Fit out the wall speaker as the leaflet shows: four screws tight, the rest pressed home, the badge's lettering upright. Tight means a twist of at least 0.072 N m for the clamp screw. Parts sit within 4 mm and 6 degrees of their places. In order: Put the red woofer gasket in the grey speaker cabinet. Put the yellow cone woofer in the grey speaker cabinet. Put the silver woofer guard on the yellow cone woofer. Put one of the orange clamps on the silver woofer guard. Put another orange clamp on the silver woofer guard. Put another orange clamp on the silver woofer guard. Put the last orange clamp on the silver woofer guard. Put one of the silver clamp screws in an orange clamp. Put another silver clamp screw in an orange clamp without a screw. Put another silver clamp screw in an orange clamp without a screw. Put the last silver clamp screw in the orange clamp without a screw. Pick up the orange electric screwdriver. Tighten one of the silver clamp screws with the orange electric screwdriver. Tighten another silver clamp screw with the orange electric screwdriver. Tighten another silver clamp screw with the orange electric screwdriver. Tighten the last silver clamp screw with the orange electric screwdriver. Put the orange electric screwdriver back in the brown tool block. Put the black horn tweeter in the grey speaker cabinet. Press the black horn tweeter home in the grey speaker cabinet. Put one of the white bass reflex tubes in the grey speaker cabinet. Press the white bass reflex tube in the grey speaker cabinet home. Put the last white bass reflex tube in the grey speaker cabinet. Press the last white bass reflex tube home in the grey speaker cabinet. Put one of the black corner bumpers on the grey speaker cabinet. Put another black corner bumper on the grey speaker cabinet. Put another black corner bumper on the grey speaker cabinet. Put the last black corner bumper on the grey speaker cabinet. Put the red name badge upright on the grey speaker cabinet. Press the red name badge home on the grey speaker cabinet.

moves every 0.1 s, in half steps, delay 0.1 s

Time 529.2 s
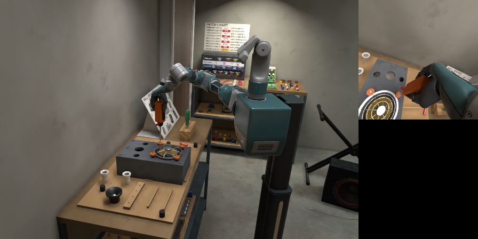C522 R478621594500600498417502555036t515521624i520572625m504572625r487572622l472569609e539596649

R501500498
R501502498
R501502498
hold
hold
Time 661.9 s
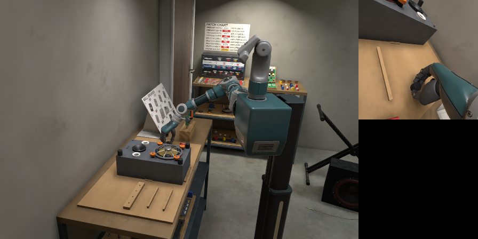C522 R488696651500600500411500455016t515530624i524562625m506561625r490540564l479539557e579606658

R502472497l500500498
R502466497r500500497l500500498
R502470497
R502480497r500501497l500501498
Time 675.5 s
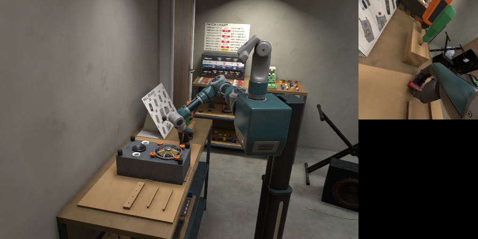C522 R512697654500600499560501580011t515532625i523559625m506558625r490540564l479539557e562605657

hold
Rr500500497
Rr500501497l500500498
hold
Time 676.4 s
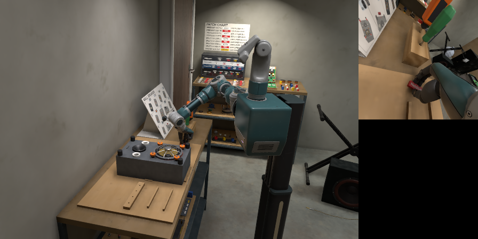C522 R512697654500600500560500580011t515533624i524558625m507558625r490541557l479540552e562605657

R501476498
R502470497r499501499l500501499
R502474497
R501482498
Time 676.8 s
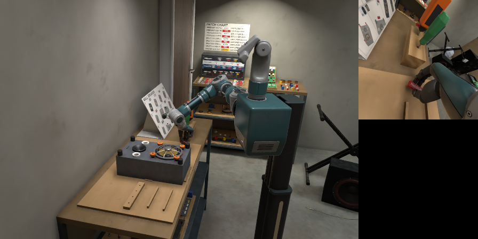C522 R512693654500600500560500580011t515533624i524558625m507558625r490542556l478541551e564604657

R500490500
hold
hold
hold
R504484498502494501500
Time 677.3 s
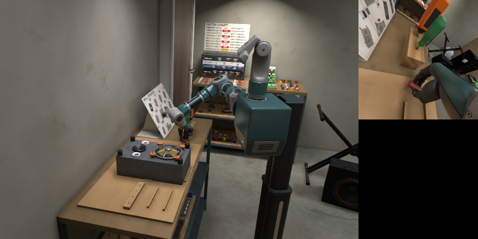C522 R512691654500600500560500580011t515533624i524558625m507558625r490542556l478542551e565604657

R504466498502488501500
R502434497500476500500
R500410497501466498500e554496502
R497392495503458500500e563500501
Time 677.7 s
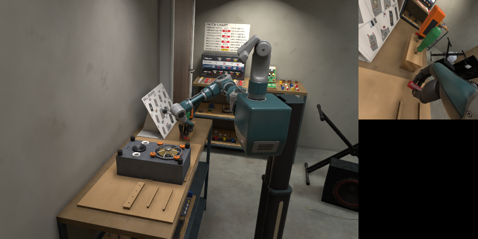C522 R512683654500600500550500587011t515533624i524558625m507558625r490542556l478542551e570603658

R491388488503454500500e557502499
R477396474500450500500e531502499
R463412460501448498500e506502499
R444434445503446500500t503520493i497490496m499489494r500501500
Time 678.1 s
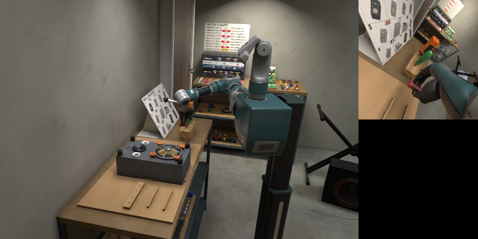C522 R509662651500600501520499598011t515533624i524558626m507558625r490542556l478542551e580603658

R430454434502448501500
R419472426502450501500
R414484425500454500500
R414492425502456501500
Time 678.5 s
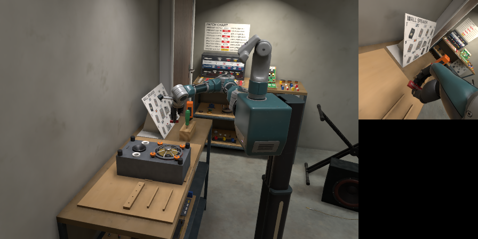C522 R495653639499600502484498599010t516533625i523559625m507558625r490543556l478542551e571602658

R414496425502456501500
R415496423500456503500
R414496422499456502500
R414496422499456502500
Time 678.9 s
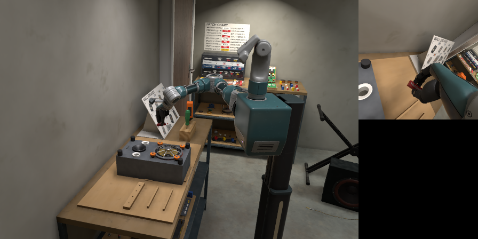C522 R477652624499600502455497589010t516533625i523559625m507558625r490543556l478542551e554601655

R414498422502456501500
R414496422500456503500e434490468
R412496421500456503500e433486465
R414494422500456503500
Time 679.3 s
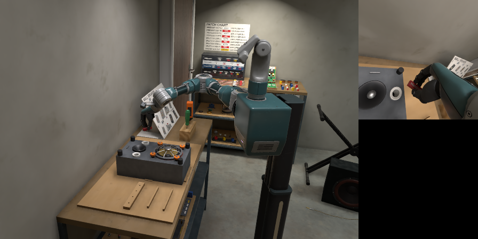C522 R458652609498600502430497572010t516533625i523559625m507558625r490543556l478542551e538600649

R417500422500454503500t501521493i499490496m498491496
R425516428500452503500
R436536439500450503500
R457554458499456502500
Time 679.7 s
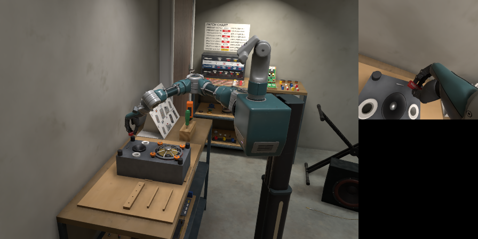C522 R442654594497600502411496546011t515532625i524558625m506558625r490543556l478542551e525599641

R476560479498464503500
R492552491498474503500
R501536498500484503500
R503516500
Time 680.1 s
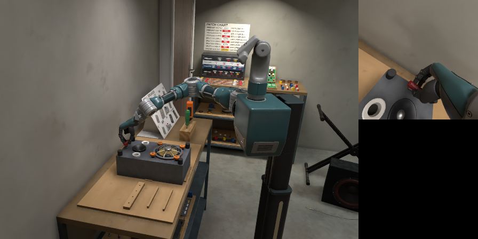C522 R436665589496600500403496524011t515532625i524558625m506558625r490543556l478542551e523603640

hold
R503500500499500502500
hold
hold
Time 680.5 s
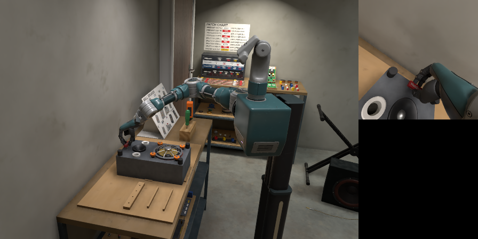C522 R436666589495600500403495522011t515532625i524558625m506558625r490543556l478542551e523604640

hold
R502498497
Rt501521493
R504500498498498499500
R504502498500496497500
R506506499500494497500
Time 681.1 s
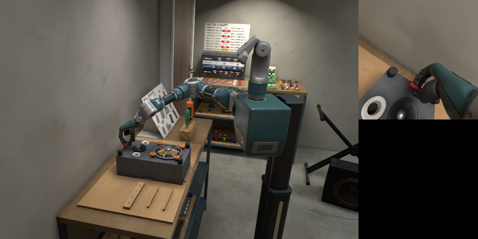C522 R437666589495600500402495522011t515532625i524558625m506558625r490543556l478542551e524604640

R505508497498494499500
hold
hold
hold
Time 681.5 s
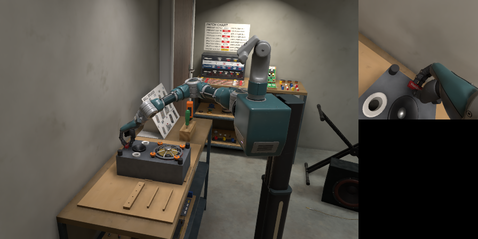C522 R437668589497600499402497518011t515532625i524558625m506558625r490543556l478542551e524605641

R501498498503502500500
R503498500503504500500
R503498500503504500500e494496495
R503500500502504501500e495494496
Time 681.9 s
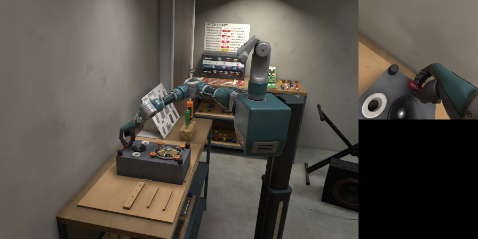C522 R437668590497600500402497520011t515532625i524558625m506558625r490543556l478542551e524605640

R501500498502502501500
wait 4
R504498498
hold
hold
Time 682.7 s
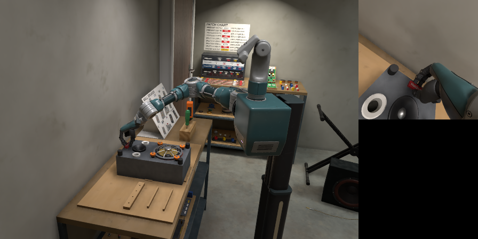C522 R437668590497600501402496521011t515532625i524558625m506558625r490543556l478542551e523604640

hold
R503500500
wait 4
R500498497
hold
hold
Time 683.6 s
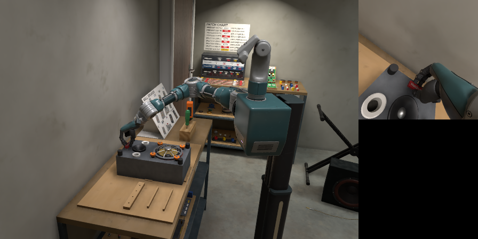C522 R437668590497600501402496521011t515532625i524558625m506558625r490543556l478542551e524604640

hold
R504504498
R502508497
R502510497
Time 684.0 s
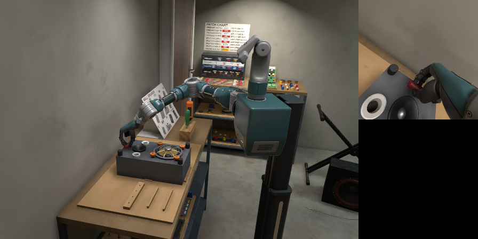C522 R437669590497600501402496521011t515532625i524558625m506558625r490543556l478542551e523604640

R502508497
hold
hold
hold
R503504500t501515495i499492497m500493497
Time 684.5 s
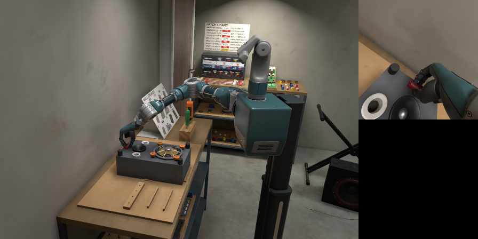C522 R437670590496600501402496521011t514533625i524558625m506558625r490543556l478542551e523604640

Rt500505499i500497499m500497499
Rt500499500i500501500m500501500
Rt500499500i500501500m500501500
Rt500498500i499502500m500502500
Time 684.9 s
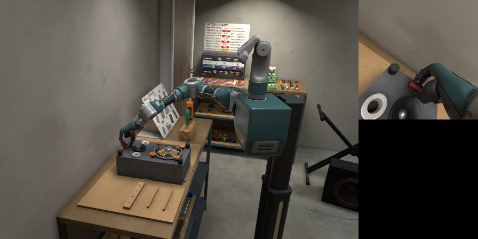C522 R437670590496600501402496521013t514532625i524560625m506559625r490543556l478542551e523605640

Rt500497500i500502500m500502500
hold
Ri500501500
R504502498t500496501
R504494498
R502486497
R502478497501500498500
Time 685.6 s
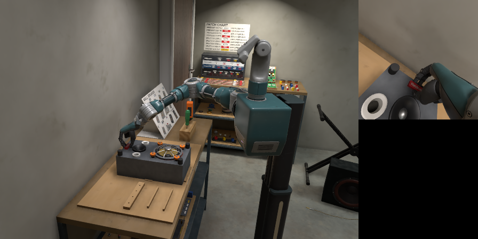C522 R437670590497600501402497521017t514530624i524562625m506562625r490543556l478542551e523604640

R504476498500500497500t500501500m500501500r500498504l500498504
R504482498498500496500t500502500i500501500r500499503l500499503
R503490500498500496500t501503499r500498507l501498506
R501494498r500500504
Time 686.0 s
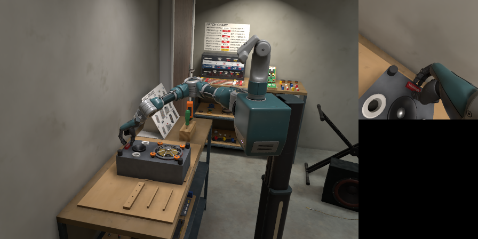C522 R437666590498600500402498521019t514528625i524562625m506562625r490542559l478540553e523603640

Rr500500504l500500503
Rr500500502l500500502
Rt500502500i500498500m501497500r500499503l501500503
Rt500504500i500496500m501495500
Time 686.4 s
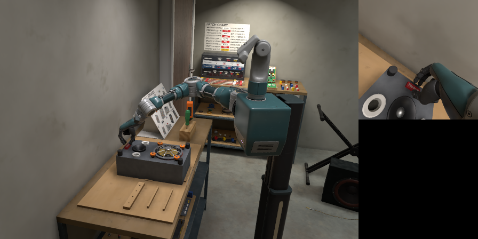C522 R437665590500600500402500521017t515531624i524563625m506562625r490541564l478540558e523603640

R503500500i500495500m500495500
Rt500504500i500495500m500494500
Rt500503500i500495500m500494500
R502500497t500503500i500495500m500494500
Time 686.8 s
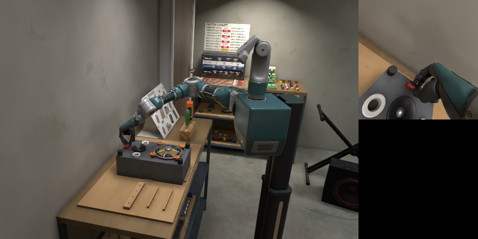C522 R437666590500600500402500521007t515535624i524557625m506556626r490540566l479539560e523603640

Rt500504500i500495500m500495500
Ri500495500
Rt500504501
Rt500504501
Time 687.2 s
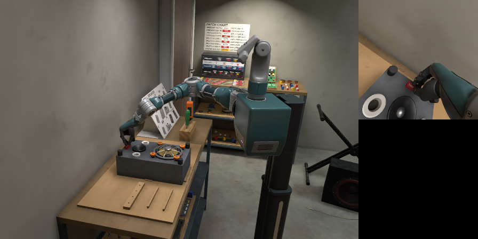C522 R437666590500600500402500521000t515539624i524552626m507550626r490540566l479539560e523603640

R503500500t500502500
R503506500t500505498i499497499m500498498l500500499
R503510500t500507497i499496499m499497498r500500499
R504512498t501515494i498492497m499493496r500500497l500500497
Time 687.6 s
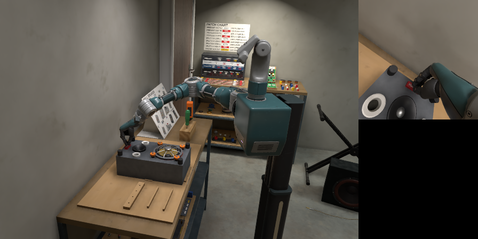C522 R437667590500600500402500521000t515541625i524550626m507550625r490540566l479539559e523603640

R502510497t502518493i497491496m499492496
R502510497t502517493r500500497
Rt502515494i498492497m499491497r500500497l501501498
Rt502509497i499494498m499494498l501501498
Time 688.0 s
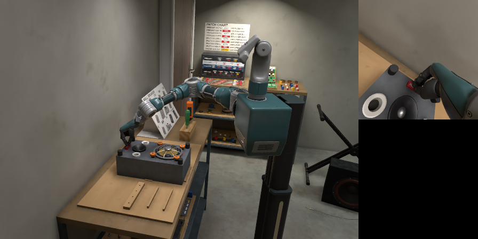C522 R437667590499600500402499521000t514542624i523549625m506549625r490540562l479539557e523604640

Rt501506498i500496499m500495499r500501498l500500498
Rl500500499
Rr500501500
Rl500500501
R504500498t500504498i500501500m500501500r500500501
R505486497t500488501i502516503m501516502r500500502l500500502
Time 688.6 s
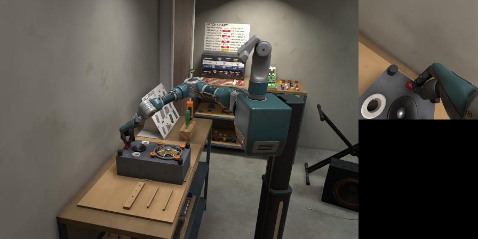C522 R437667590499600500402499521000t515540625i524548625m507547625r490541560l479540555e523604640

R511458496t499470501i501534502m501535502r500500503l501499503
R522422495t500470501i501536501m501536501r500501503
R536408490500500500500t500474499i499527498m499523499r500500502l501499503
R548420487i498515497m498514498r500500502l500500502e522472515
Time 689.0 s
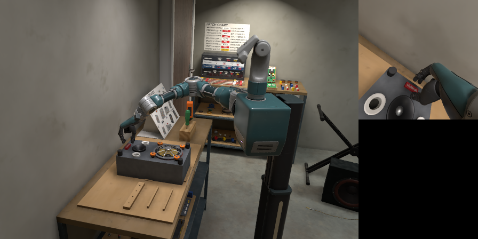C522 R438660589499600500402499521043t515517626i525574628m508576627r490541563l479539558e525602641

R547444486e520476513
R536468490r500499501
R522484495m500501500r500499501
R511494496
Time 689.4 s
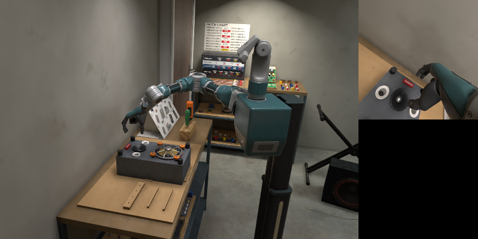C522 R447648587499600500402499521069t515505624i524589625m506589625r490541565l479539560e529597643

hold
hold
hold
hold
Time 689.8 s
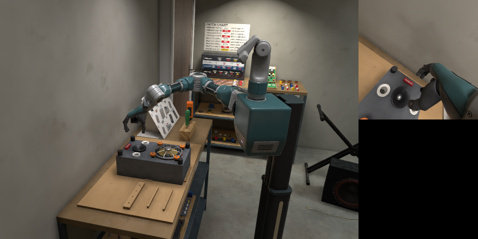C522 R448647587500600500402500521070t515504624i523589625m506589625r490540566l479539560e529597644

hold
hold
hold
hold
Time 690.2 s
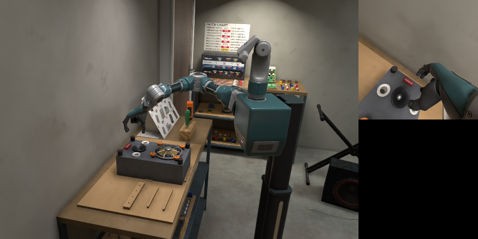C522 R448647587500600500402500521070t515504624i523589625m506589625r490540566l479539560e529597644

hold
hold
hold
hold
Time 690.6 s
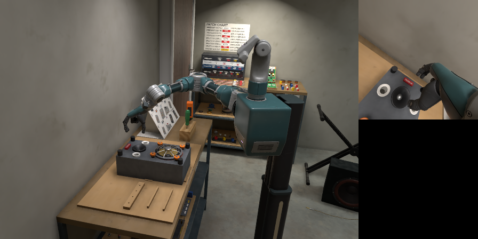C522 R448647587500600500402500521070t515504624i523589625m506589625r490540566l479539560e529597644

done
